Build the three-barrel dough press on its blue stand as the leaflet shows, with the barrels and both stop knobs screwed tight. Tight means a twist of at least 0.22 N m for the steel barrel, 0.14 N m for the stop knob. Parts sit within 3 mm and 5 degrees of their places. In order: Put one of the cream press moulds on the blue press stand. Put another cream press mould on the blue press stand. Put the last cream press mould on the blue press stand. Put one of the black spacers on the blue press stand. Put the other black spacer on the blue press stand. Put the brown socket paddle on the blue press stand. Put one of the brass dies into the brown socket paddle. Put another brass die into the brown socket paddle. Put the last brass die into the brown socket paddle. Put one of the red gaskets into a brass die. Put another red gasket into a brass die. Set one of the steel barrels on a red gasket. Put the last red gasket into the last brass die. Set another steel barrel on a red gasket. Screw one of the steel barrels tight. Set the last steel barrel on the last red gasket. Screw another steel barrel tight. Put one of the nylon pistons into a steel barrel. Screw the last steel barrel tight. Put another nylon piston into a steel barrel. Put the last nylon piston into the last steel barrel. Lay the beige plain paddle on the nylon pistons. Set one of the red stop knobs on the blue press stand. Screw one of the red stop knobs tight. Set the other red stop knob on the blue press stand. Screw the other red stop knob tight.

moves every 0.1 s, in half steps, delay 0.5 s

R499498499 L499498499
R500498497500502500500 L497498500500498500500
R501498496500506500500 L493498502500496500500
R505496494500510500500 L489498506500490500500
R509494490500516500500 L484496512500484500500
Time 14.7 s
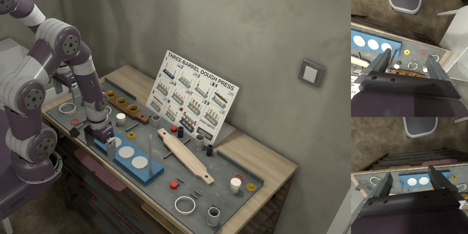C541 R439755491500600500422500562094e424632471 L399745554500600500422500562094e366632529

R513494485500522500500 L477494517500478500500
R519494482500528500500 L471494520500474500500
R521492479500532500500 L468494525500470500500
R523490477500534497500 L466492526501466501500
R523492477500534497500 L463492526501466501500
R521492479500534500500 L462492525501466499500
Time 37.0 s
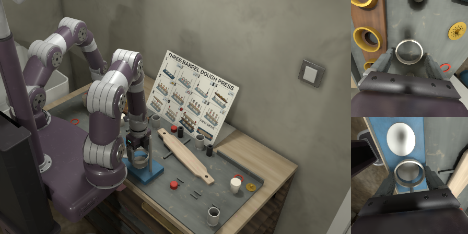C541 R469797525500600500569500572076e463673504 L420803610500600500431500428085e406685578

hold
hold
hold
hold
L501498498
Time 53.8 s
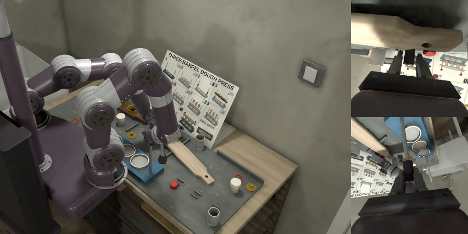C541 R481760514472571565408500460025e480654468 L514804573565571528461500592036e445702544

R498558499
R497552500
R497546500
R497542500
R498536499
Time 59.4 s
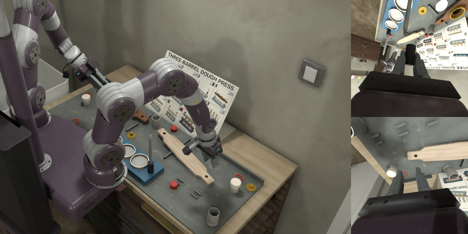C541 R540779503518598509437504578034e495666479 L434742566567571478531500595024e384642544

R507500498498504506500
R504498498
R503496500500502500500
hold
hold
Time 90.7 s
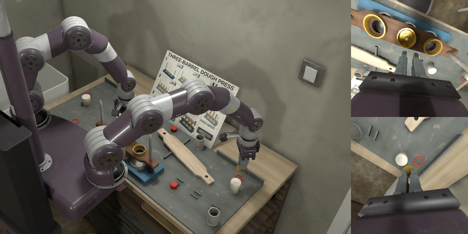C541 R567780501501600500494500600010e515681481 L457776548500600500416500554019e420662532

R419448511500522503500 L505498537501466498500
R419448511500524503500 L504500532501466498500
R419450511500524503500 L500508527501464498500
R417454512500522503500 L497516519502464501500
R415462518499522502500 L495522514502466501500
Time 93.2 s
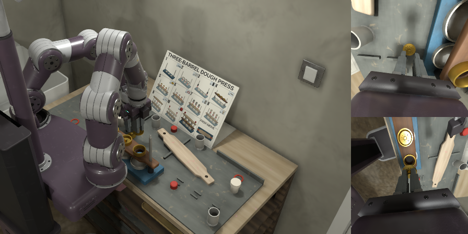C541 R469761523500600499569500573010e458647487 L457801571500600500425500434021e428684550

R497526497
R498520499
R500516497
R500510497
R498506499
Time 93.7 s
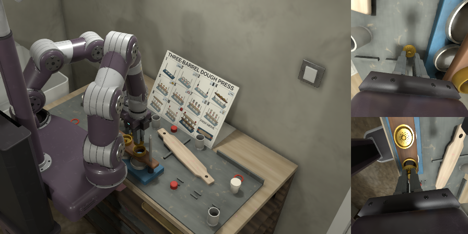C541 R469773523500600500569500573010e461652494 L457803571500600500425500434021e428685551

hold
hold
hold
hold
hold
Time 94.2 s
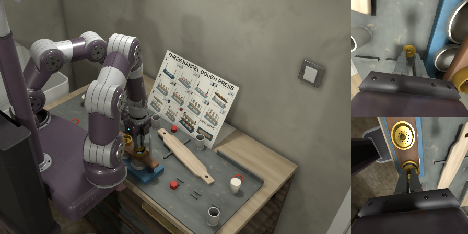C541 R469778523500600500569500573010e462656498 L457803571500600500425500434021e428685551

R500500497
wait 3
R498500499 L498502499
R498504499 L500506497
R500508500 L501512498
R500512500 L500516500
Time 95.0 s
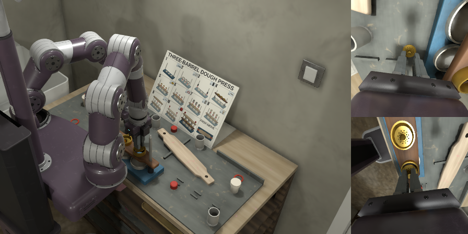C541 R469779523500600500569500573010e462657499 L457803571500600500425500434021e428685551

R500512500 L500514500
R498512499 L500510497
R498510499 L500506497
R498506499 L498504499
R498504499
R500502497
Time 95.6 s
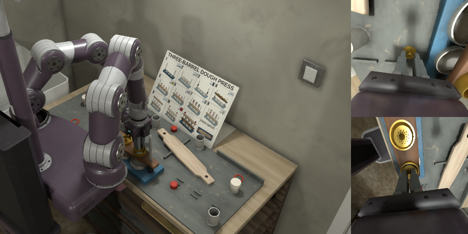C541 R470781523500600500569500573010e463658500 L457805571500600500425500434021e429687551

hold
hold
hold
R498498499500500500503 L498498499500500500487
hold
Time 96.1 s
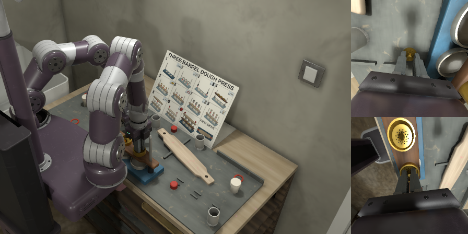C541 R470784523500600500569500573010e463660502 L457807571500600500425500434021e430689551

hold
hold
hold
hold
R498492499 L500496497
R498480499 L500494497
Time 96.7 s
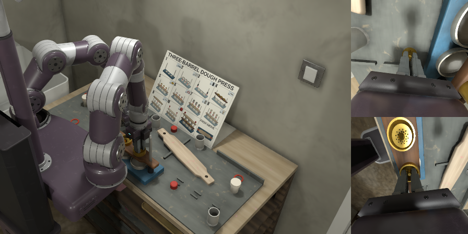C541 R470784523500600500569500573013e463660502 L457807571500600500425500434011e430689551

R497464500 L498490499
R497448500 L498484499
R497430500 L498480499
R499418502 L498476499
R499410502 L498470499
R502406501500500500505 L500466497
R511416496499496502500 L500464497
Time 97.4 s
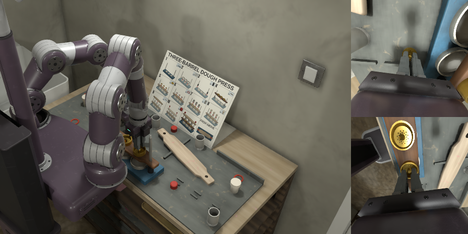C541 R469777523500600500569500573013e462655497 L457806571500600500425500434010e429687551

R529434491497492500504 L500460500
R556462482498484499500 L498456499
R579488474500478500507 L498450499
R589504469500474500500 L498446499
R592510469498472499507 L500446500
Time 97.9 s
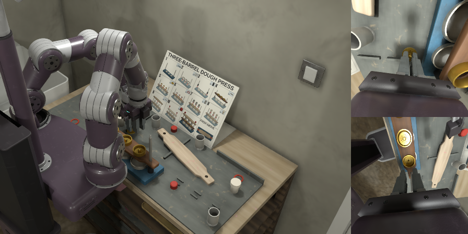C541 R470754523500600501568500573018e457643481 L457798570500600500425500434010e427681549

R593510470497472497500 L498448499
R594510468500472497507 L495452496
R593510467500472497500 L489458488
R594510468500472497506 L486466482500498500500
R593514473500472497500 L478476473500496500500
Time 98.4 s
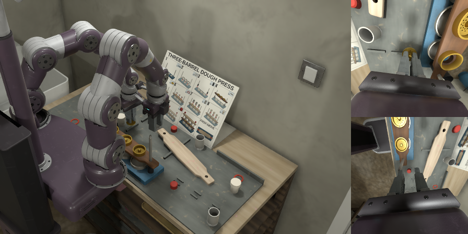C541 R491750517499600501552500586036e464642477 L457784570500600500425500434010e423671547

R589522480498470496500 L471484466499494502500
R584534489497466497500 L468492461499494502500
R581546496498464499500 L466496460500494500500
R578552499500464497500 L465500461500494500500
R577554501501464496500 L466502462499494502500
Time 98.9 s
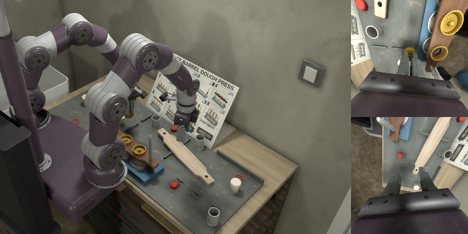C541 R514753510499600501530500595049e475645478 L455775568501600500426501433010e419664543

R577554504500464497500 L471504466
R577554504501464498500 L476506473500498500500
R577554504501464498500 L479510482500498500500
R577552504501464496500 L482512484
R572550502501466496500 L485514490
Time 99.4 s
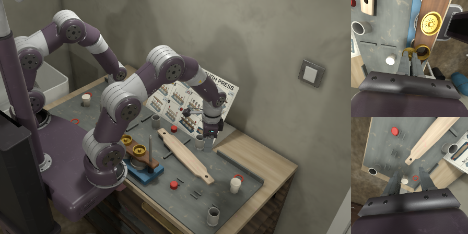C541 R536764509499600500499500600049e493656482 L447774558501600500430501429010e414659537

R568548504500468497500 L488514495
R557548502500472497500 L490510496
R544550501501480498500 L493506499
R527552503501488498500
R514554502500494497500
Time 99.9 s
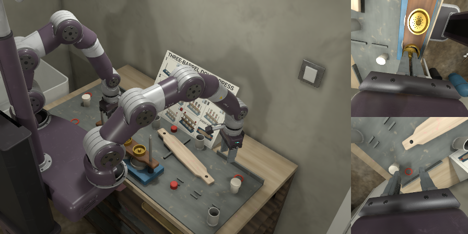C541 R559779510499600500463500593049e511679486 L441777551500600500431500428010e412658535

R507552501
R504548501
R503542500
R501534498501500498500
R500526500
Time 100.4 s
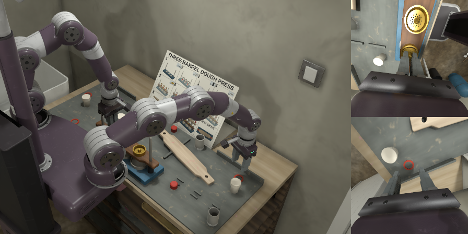C541 R570793511499600499449500586049e518697487 L440779551500600500431500428010e413659535

R500520500
R497514500
R497506500
R497502500
hold
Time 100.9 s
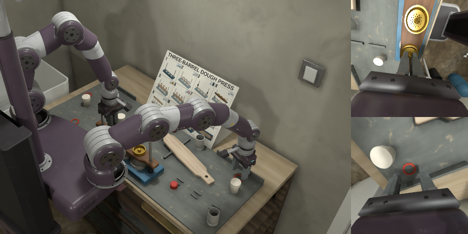C541 R571804511499600500448500586049e520707487 L440779551500600500431500428010e413659535

hold
hold
hold
hold
R496496499
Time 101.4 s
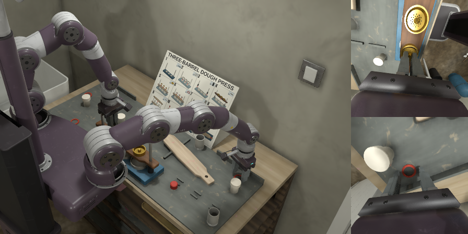C541 R571807511499600500448500586049e520709488 L440779551500600500431500428010e413659535

hold
R497496500
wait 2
R497500500 L496500499
R496502499 L496504499
R496504499 L494508500
R498506499501498498500 L494510500
R498508499 L496512502
R498508499 L497512500
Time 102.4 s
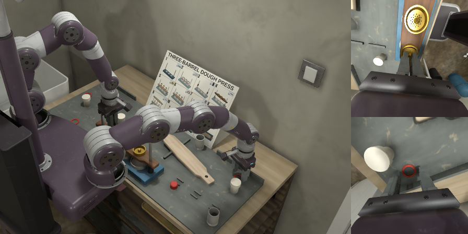C541 R571807511500600500448500586049e520709488 L440779551500600500431500428010e413659535

R497506500 L497508500
R496504499 L497506500
L497504500
hold
R498498499 L497500500
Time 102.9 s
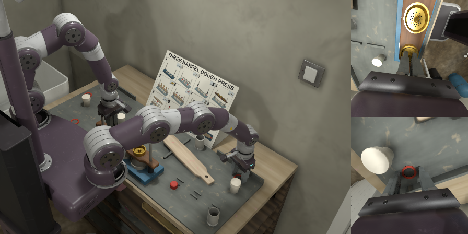C541 R571809511500600500448500585049e520710487 L440781551500600500431500428010e414661536

R498498499500500500487 L497500500500500500503
hold
hold
hold
hold
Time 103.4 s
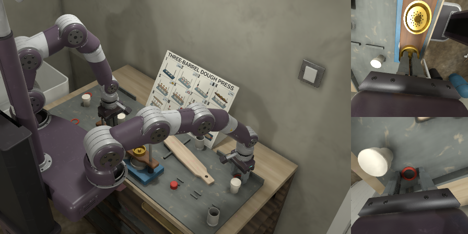C541 R571810511500600500448500585049e520711487 L440783551500600500431500428010e415663537

hold
R497488500 L497490497
R496478499 L498482499
R493462499 L502472504
R493448499 L509466511500500500515
R487436502500504500500 L526472528
R478432504500508500500 L544484547500498500516
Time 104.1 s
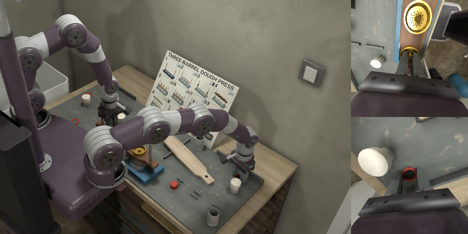C541 R571810511500600500448500585039e520711487 L440784551500600500431500428013e415663537

R462438510499516502500 L556494560
R447450512499526502500 L555500564500500500505
R433460516499532502500 L524504566
R423466518499536502500 L486506565
R418466518502536501500 L450506563
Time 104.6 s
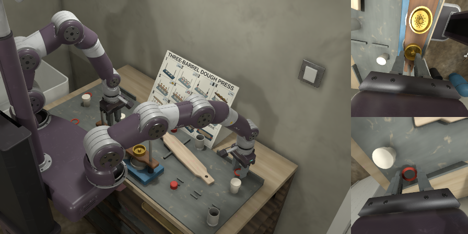C541 R569798511501600501449500586039e518697487 L444776556500600500431500428042e414660538

R418468518502536501500 L429508563
R419468519499538502500 L420508560501500498500
R421468521499538502500 L419508559
R421472521500536503500 L420508560
R421476524500536503500 L420508560
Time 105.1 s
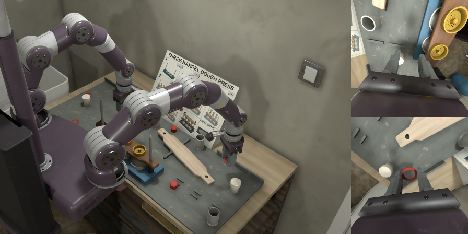C541 R554786515501600500474500597039e508679490 L450777573499600499431499427049e416665548

R421482529500534503500 L420508558
R419488535500534503500 L420508552
R418492539500534503500 L417516528
R418496542500532500500 L415524503
R418496542500532500500 L420528483
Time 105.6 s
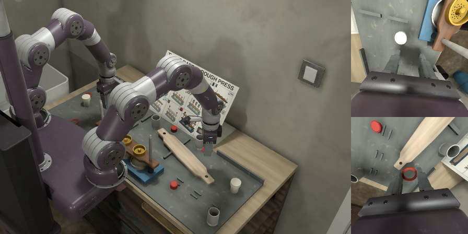C541 R532779520501600500508500600039e495667493 L430780590500600499431500427049e405666558

R416496541502532501500 L423528472
R419496543502532501500 L429526472
R419498543502530501500 L436526476
R423498536502528501500 L451532481
R428498524502526501500 L465538485
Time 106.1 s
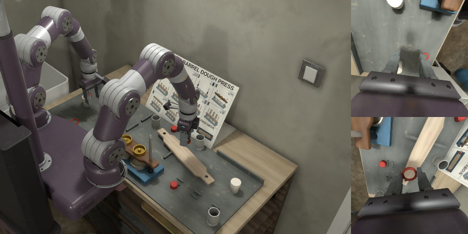C541 R513776530501600500536500593039e485663497 L410784598501600499431500427049e396668564

R435500504502520501500 L478540491
R442500484500512503500 L488540492
R451502468500506503500 L494536495
R458502457 L494532498
R465504456 L495526496
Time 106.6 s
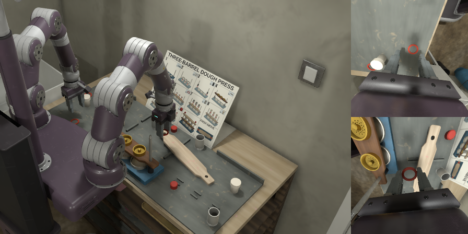C541 R489776541501600500563500578039e471662504 L392793592501600500431500427049e386672567

R468506458 L498518496
R472506462 L500512497
R478506467 L500508500
R484508473 L500502500
R489510477
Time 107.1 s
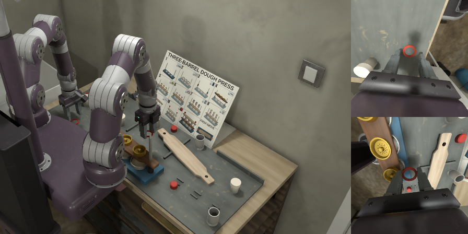C541 R476776536500600500569500573039e465659502 L389803592500600499431500427049e386679571

R493512481
R496512486
R498510490
R501506493
hold
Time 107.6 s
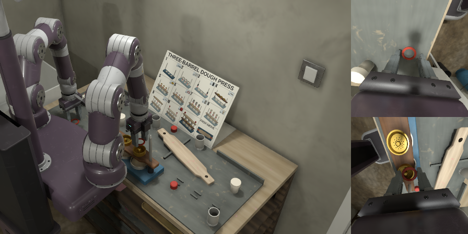C541 R469778526500600500569500573039e462657499 L389807592500600500431500427049e386682573

hold
hold
hold
R500500497
R501500496 L501498496
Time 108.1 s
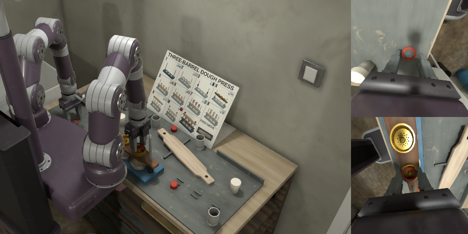C541 R469781524500600500569500573039e462659500 L389807592500600500431500427049e386682573

hold
R503500497
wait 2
R500500497 L501500498
R501502496 L501504498
R501504496 L501508498
R501506496 L501510498
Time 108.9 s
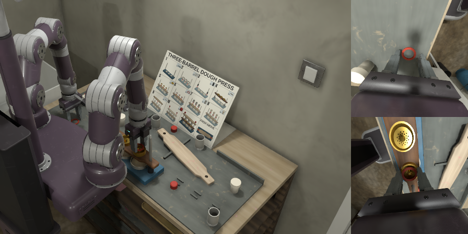C541 R469782524500600500569500573039e462659500 L389807591500600500431500427049e386682572

R500504497 L501510498
R500502497 L501508498
hold
L500500497
R501498498500500500507 L500500497501502498488
hold
